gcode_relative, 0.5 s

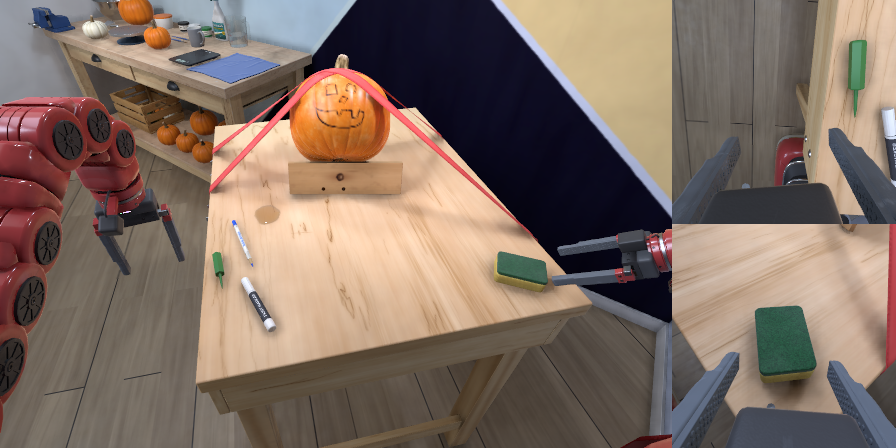R 538 -547 970, 53 56 -64, 73 -69 0, 80. L 670 207 1014, 0 0 -100, 16 -99 0, 80. Camera 166 -19 1492, 73 -16 -66, -21 -98 0

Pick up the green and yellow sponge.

T1 G91 G1 X30.8 Y32.4 Z-36.8 A-0.3 B-0.2 C-0.3 S80.0
T2 G91 G1 X0.0 Y0.1 Z0.0
